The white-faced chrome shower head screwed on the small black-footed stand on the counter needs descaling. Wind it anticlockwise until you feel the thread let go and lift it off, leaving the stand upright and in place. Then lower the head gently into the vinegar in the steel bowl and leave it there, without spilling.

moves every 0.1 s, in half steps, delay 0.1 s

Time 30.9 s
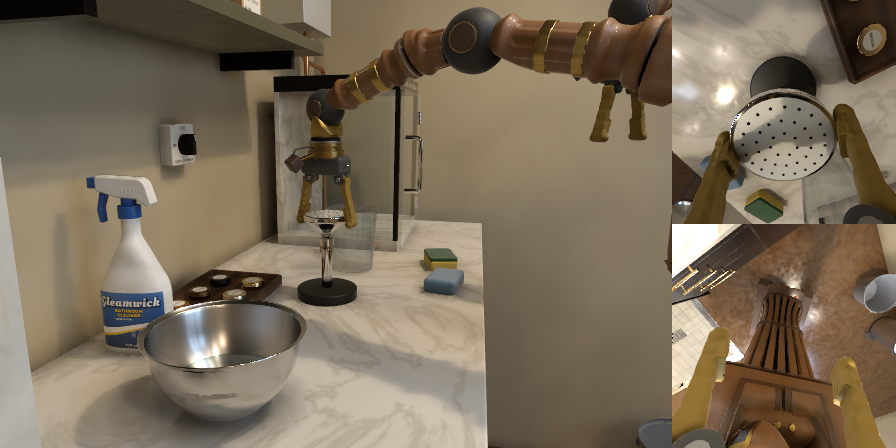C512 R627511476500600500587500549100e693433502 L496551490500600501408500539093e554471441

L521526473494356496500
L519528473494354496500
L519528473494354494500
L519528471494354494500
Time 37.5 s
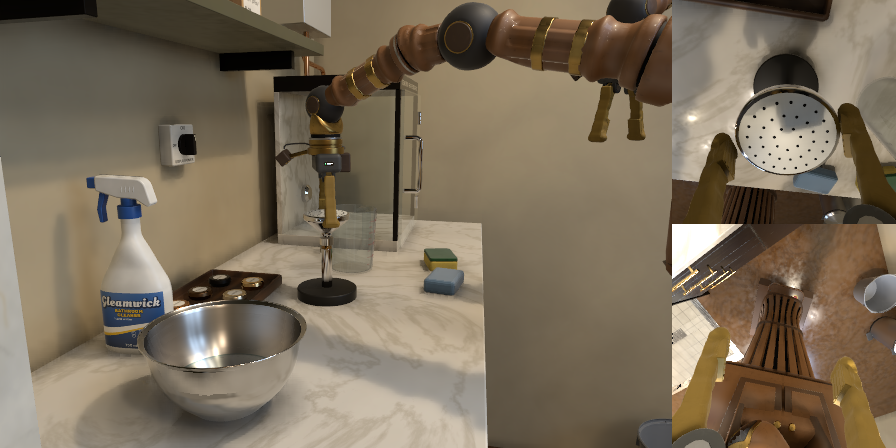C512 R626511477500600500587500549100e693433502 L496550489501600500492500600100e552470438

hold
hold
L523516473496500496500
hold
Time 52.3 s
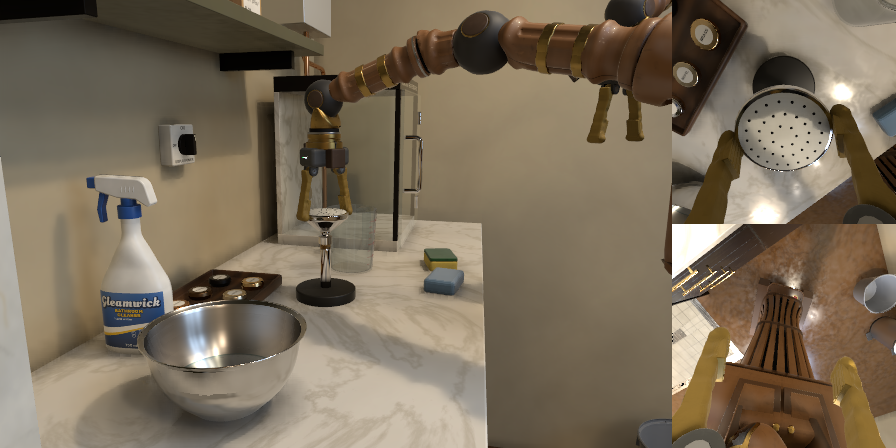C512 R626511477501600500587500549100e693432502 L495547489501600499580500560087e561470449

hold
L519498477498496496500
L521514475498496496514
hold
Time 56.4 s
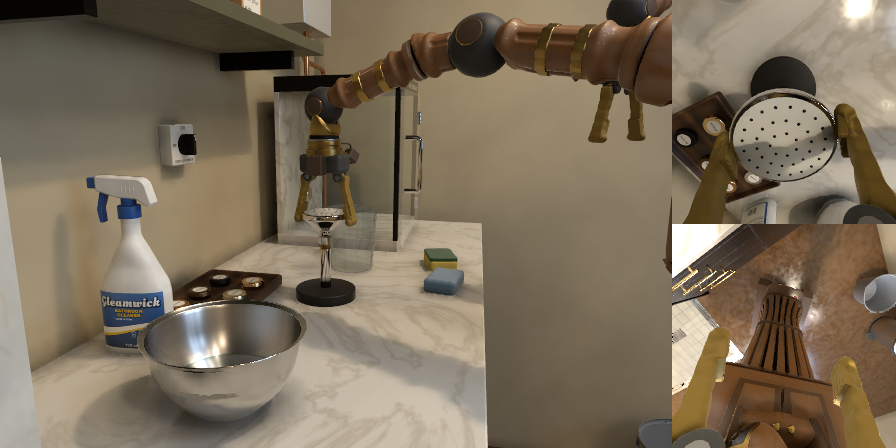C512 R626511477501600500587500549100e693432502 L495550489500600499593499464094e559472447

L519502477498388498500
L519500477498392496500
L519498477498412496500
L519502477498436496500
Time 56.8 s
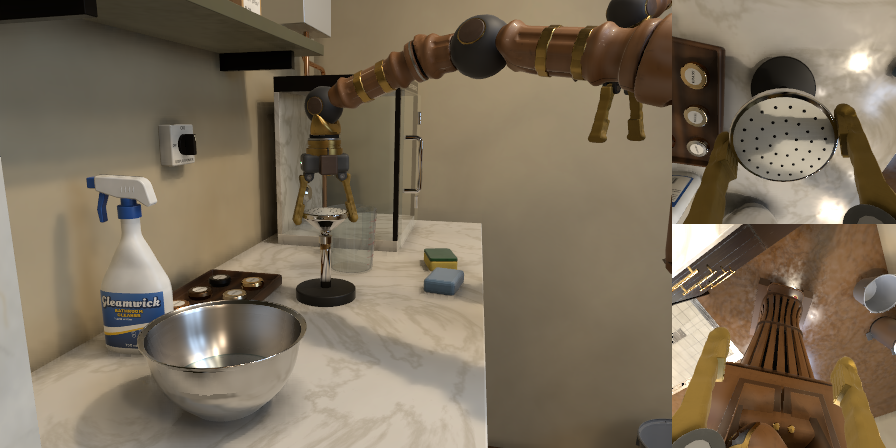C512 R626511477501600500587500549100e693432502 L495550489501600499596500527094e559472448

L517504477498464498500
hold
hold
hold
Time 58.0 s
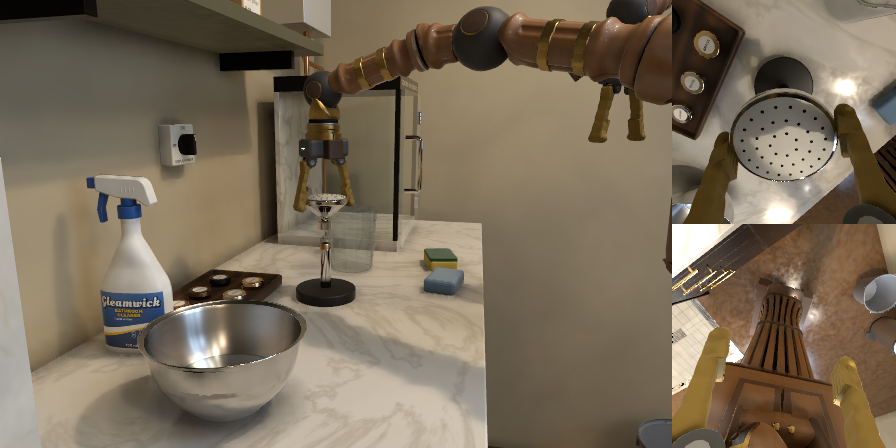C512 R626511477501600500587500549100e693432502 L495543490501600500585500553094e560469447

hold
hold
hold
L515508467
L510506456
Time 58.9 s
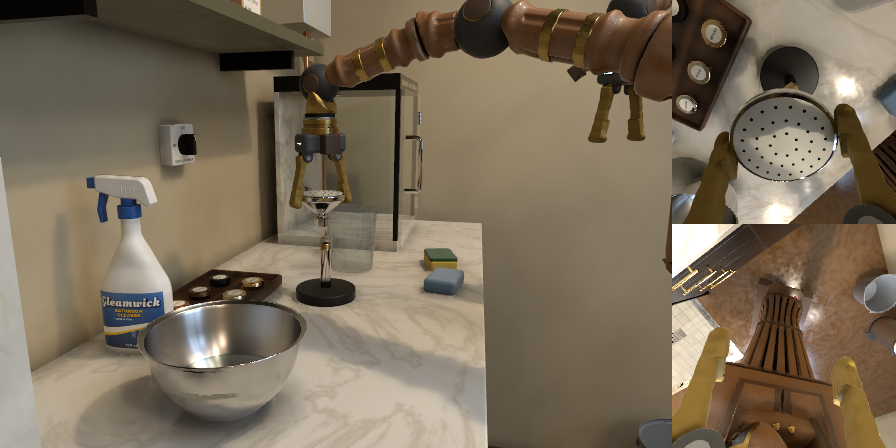C512 R626511477501600500587500549100e693432502 L493541483501600500585500553094e560464445

L464504365
L462502366e458522458
L464498365
L470496365
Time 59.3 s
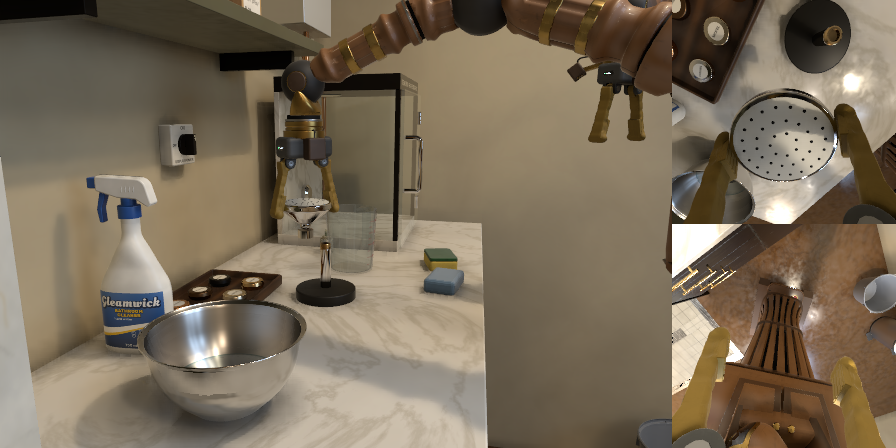C512 R626511477501600500587500549100e693432502 L486542461500600500585500553094e556457437

L470496367
L466496369
L462498370
L460496368
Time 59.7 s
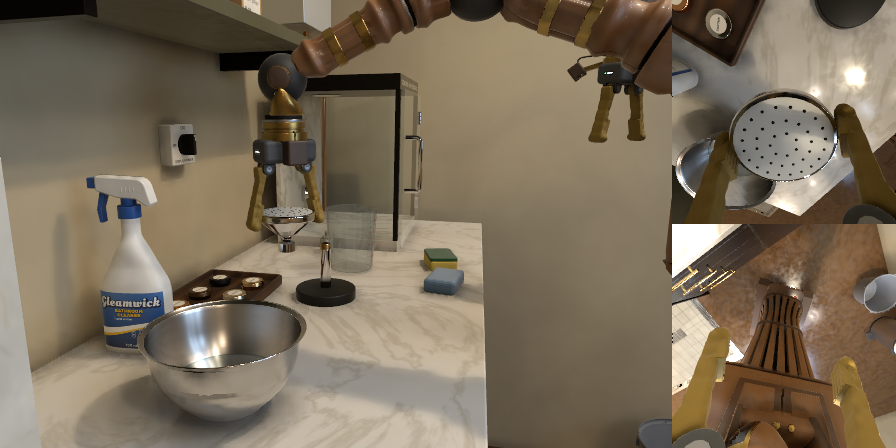C512 R626511477500600500587500549100e694432502 L480542439500600500585500553094e551455426

L460496366
L460496364
L460498364
L462500368
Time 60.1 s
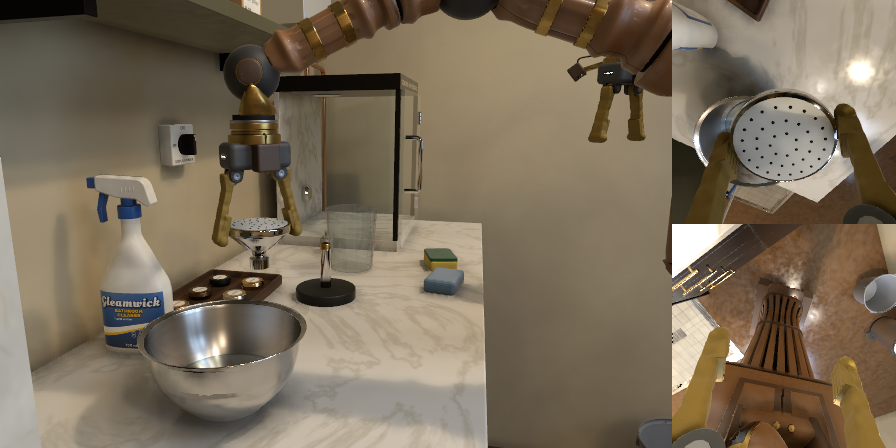C512 R626511477500600500587500549100e694432502 L472542417501600500585500553094e544457413

L469500379
L475498393500500502500
L484494421
L492494446
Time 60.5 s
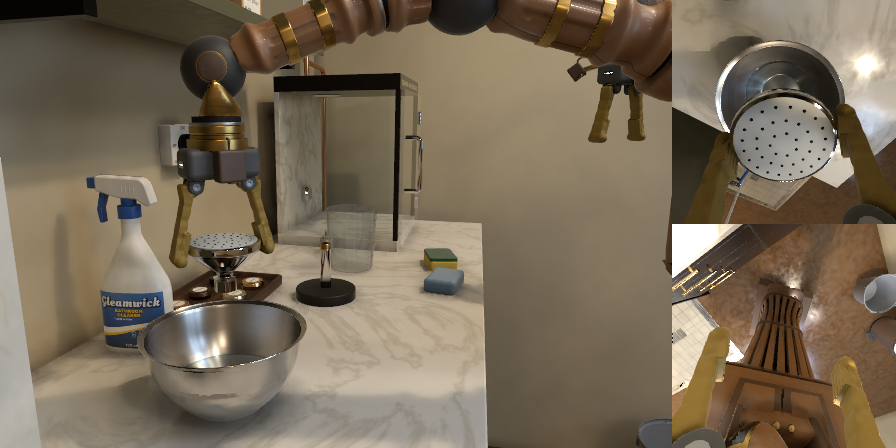C512 R626511477500600500587500549100e694432502 L465542396501600500585499553094e539465399

L499494470
hold
hold
hold
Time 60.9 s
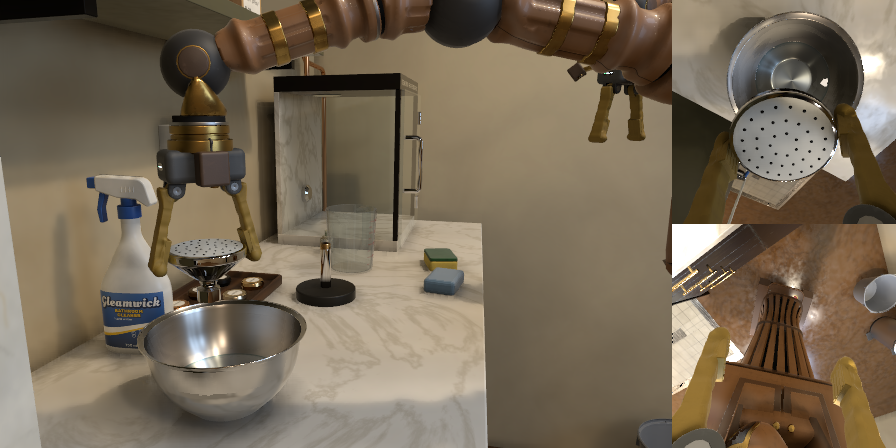C512 R626511477500600500587500549100e694432502 L463542389500600500585500553094e538468394

L514506503
L517518511
L523542519
L525560521
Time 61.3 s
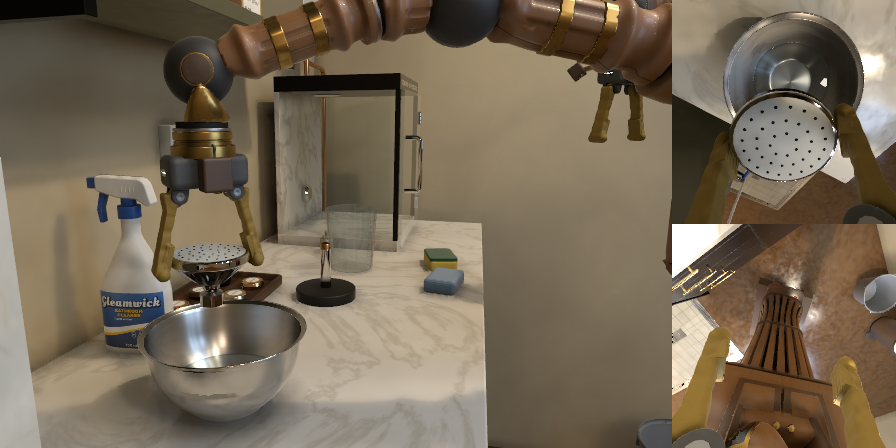C512 R626511477501600500587500549100e694432502 L463544390500600500585500553094e538468395

L523576517
L519582511
L512584505
L508582500
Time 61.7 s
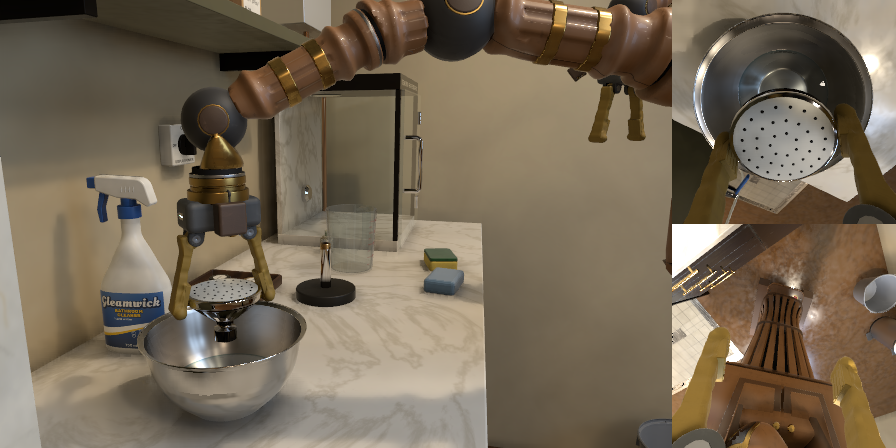C512 R626511477500600500587500549100e694432502 L466558394500600500585500553094e537471399

L506572498
L506558496
L506540498
L506524498
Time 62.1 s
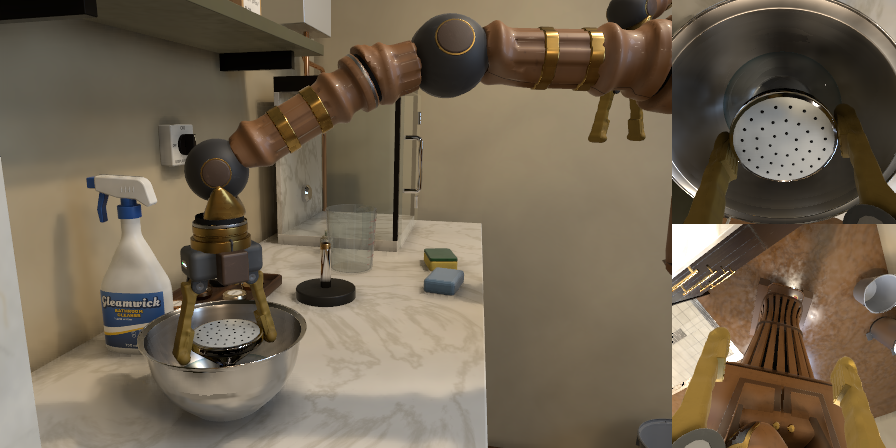C512 R626511477500600500587500549100e694432502 L466571394500600500585500553094e536482398

L508510498
L508500498
hold
hold
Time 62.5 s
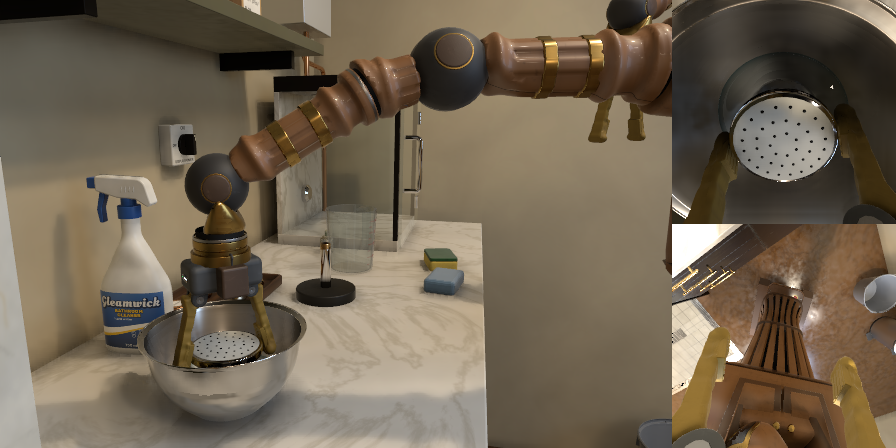C512 R626511477500600500587500549100e694432502 L466574394500600500585500553094e535486398

hold
hold
hold
L508492500
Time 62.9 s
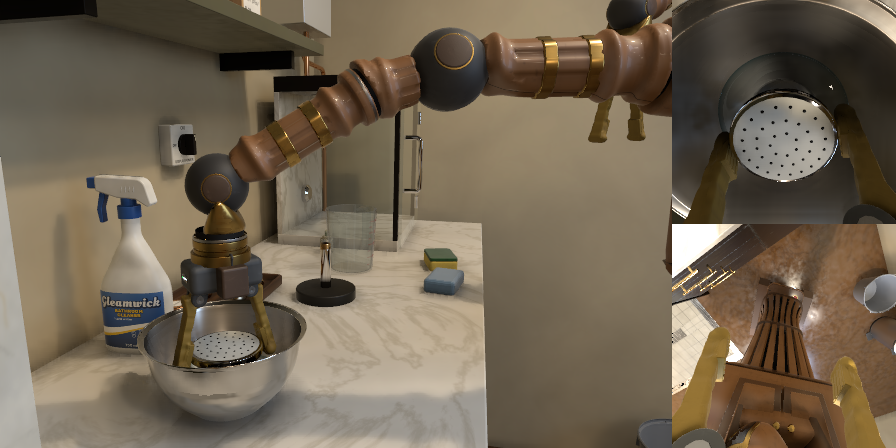C512 R626511477501600500587500549100e694432502 L466574394500600500585500553094e535486398

hold
hold
L508494498
hold
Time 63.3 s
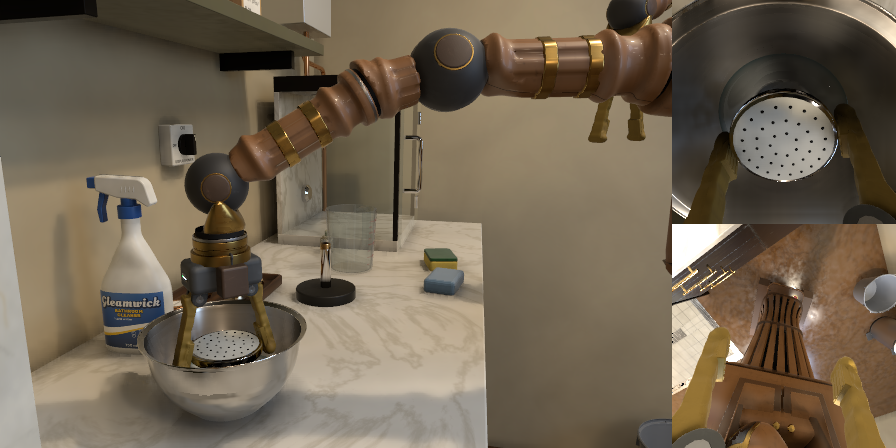C512 R626511477501600500587500549100e694432502 L466574394500600500585500553094e535486398

hold
hold
L510496496
L510502494
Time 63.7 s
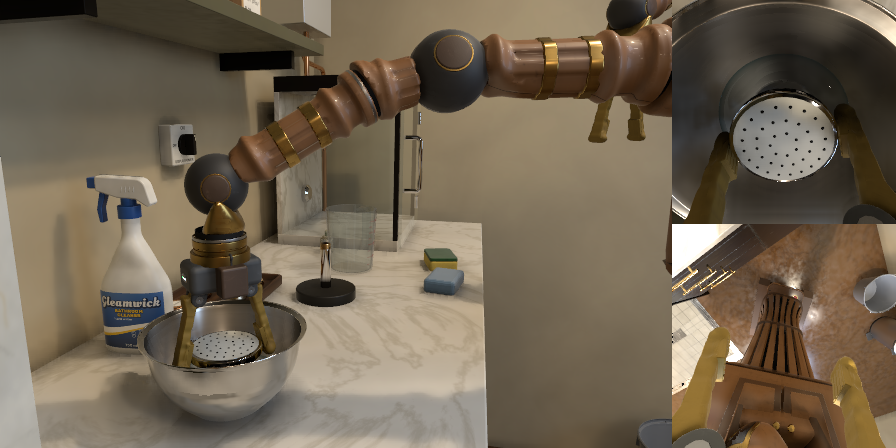C512 R626511477501600500587500549100e694432502 L465575394500600500585500553094e535486398

L510506494
L510506496
L510506498
L510508498
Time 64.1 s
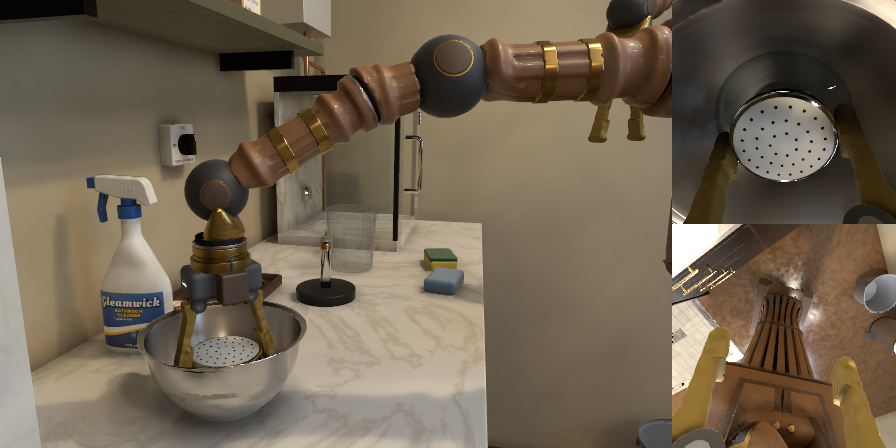C512 R626511477501600500587500549100e694432502 L466576394500600500585500553094e535488398

L510508498
R504500498 L510492498
hold
hold
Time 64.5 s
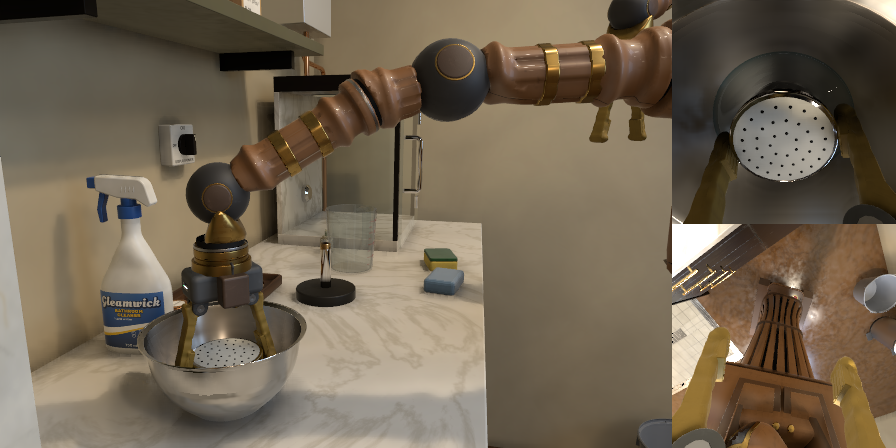C512 R627511477500600500587500549100e694432502 L466577394500600500585500553094e535489398

hold
hold
hold
L508494496
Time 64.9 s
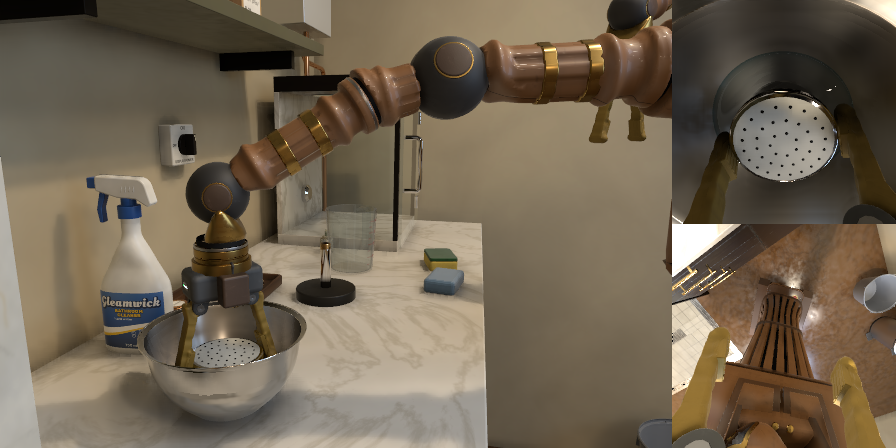C512 R627511477500600500587500549100e694433503 L466577394500600500585500553094e535488398

L508496496500500500514
hold
hold
L510496498
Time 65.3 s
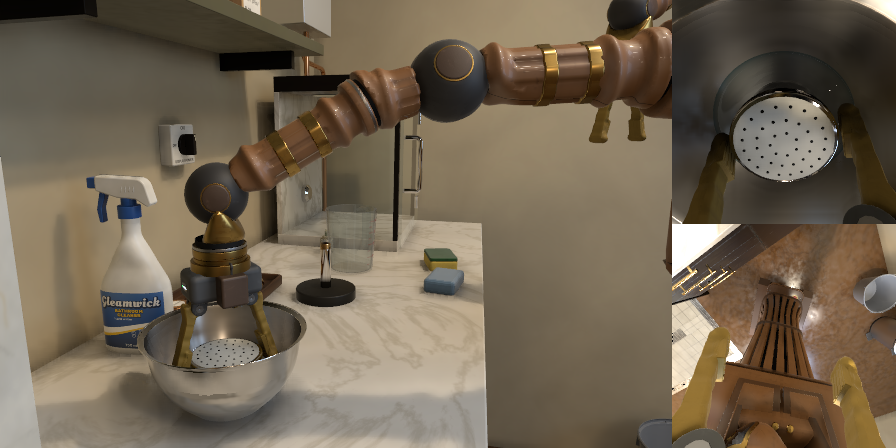C512 R627511477500600500587500549100e694433503 L465577394500600500585500553100e535489397

L510494498
L510486498
L510474498
L510454498
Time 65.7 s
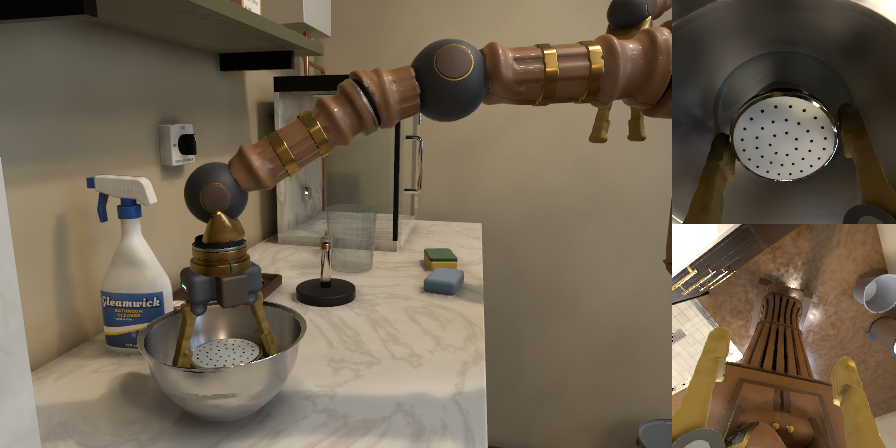C512 R627511477501600500587500549100e694433503 L465577394500600500585500553100e535489397

L510434498
L508416496
L504404496
L506398496
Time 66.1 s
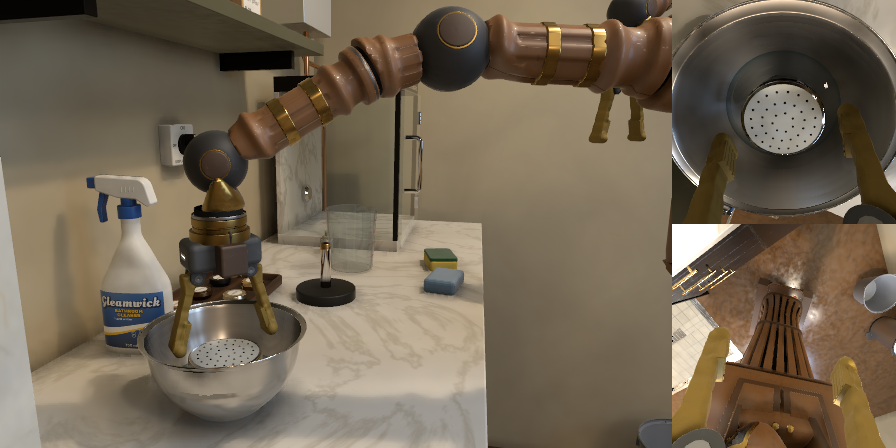C512 R627511477501600500587500549100e694433503 L466566394500600500585500553100e536480398

L512398495
L532406499
L552420498
L558440497500500500500
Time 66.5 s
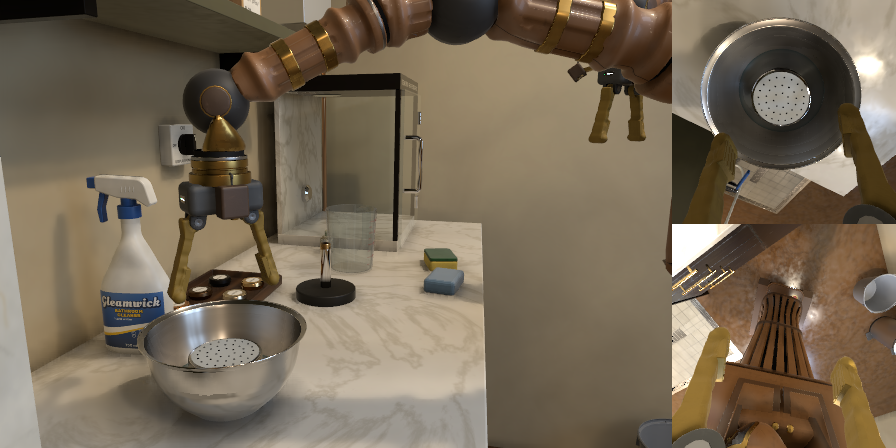C512 R627511477501600500587499549100e694433503 L468550394500600500585500553100e538467398

L548462496
L530480495
L516492497
hold
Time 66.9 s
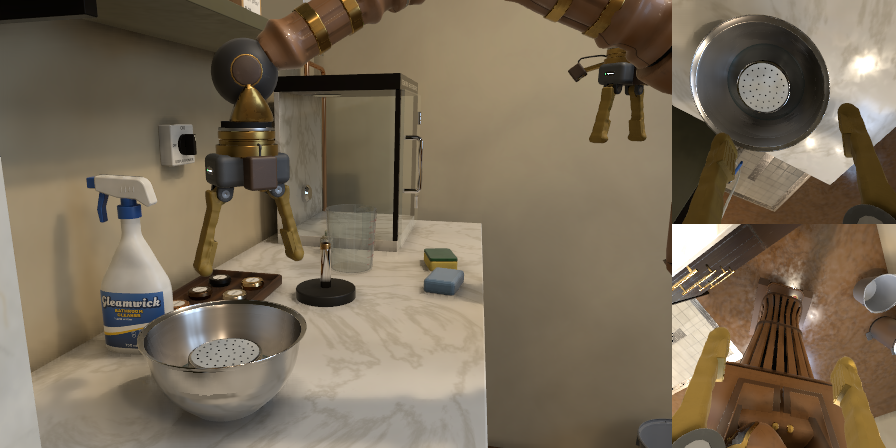C512 R627511477501600500587500549100e694433503 L475544393500600500585500553100e543454400

hold
hold
hold
hold
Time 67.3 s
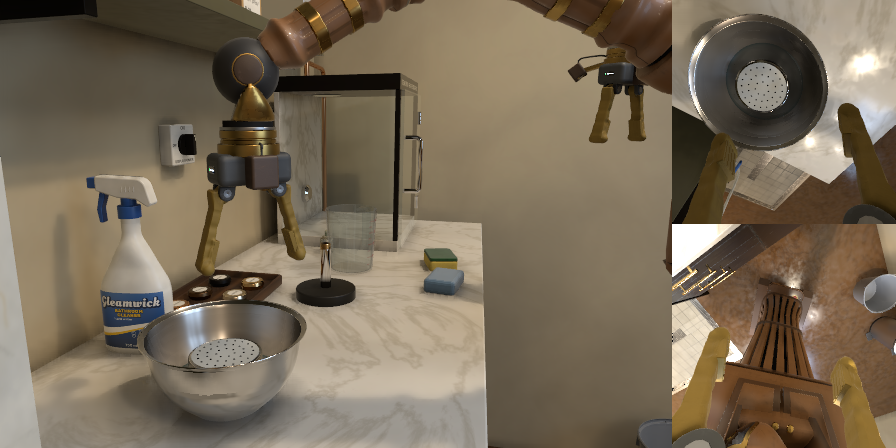C512 R627511477500600500587500549100e694433503 L475543394500600500585500553100e544453400

hold
hold
hold
hold
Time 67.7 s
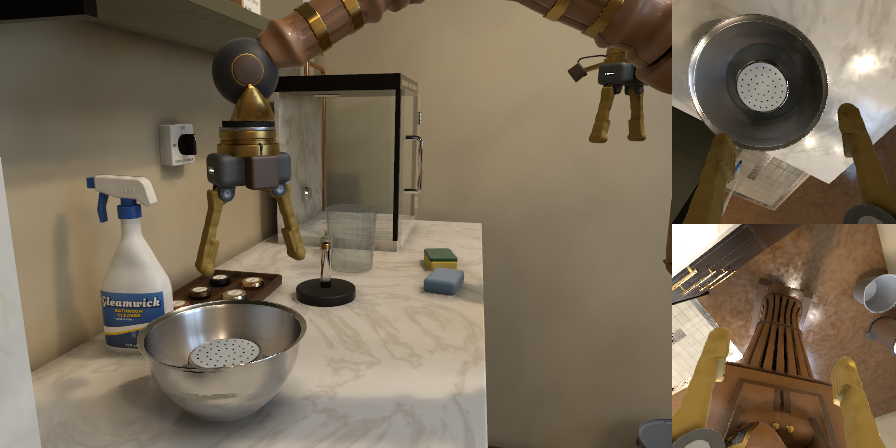C512 R627511477500600500587500549100e694433503 L475544394500600500585500553100e544453400

hold
hold
hold
hold
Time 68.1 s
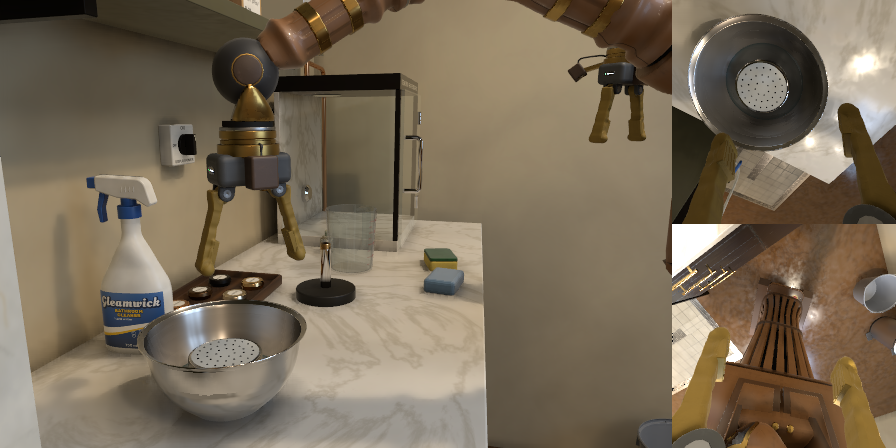C512 R627511477500600500587500549100e694433503 L475544394500600500585500553100e544453400

hold
hold
hold
hold
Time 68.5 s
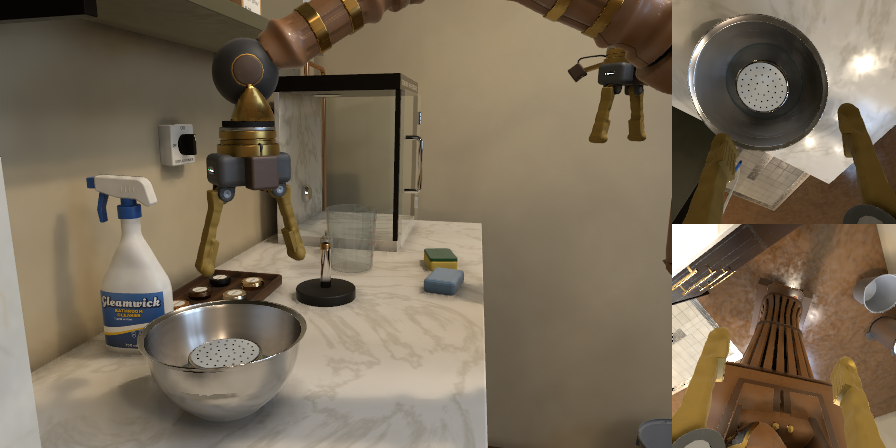C512 R627511477500600500587500549100e694433503 L475544394500600500585500553100e544453400

done
